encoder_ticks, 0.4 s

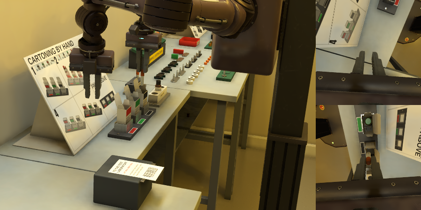R joints 118 24 -112 119 -69 17 93, 383 -60 173, 0 -1 -100, 100 0 0, 11. L joints 121 74 -116 119 -81 14 57, 411 300 185, 4 -17 -98, -97 -23 0, 15. Torso joints 782. Base. Camera -101 1540 612, 24 -92 -32, -96 -27 6
3391,2318,768,3401,1266,2245,3108,11,3419,2895,731,3397,1125,2209,2697,15,782,0,0,2048

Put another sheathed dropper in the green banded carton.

3364,2201,796,3312,1272,2256,3147,8,3419,2894,731,3399,1126,2209,2700,15,782,0,0,2048
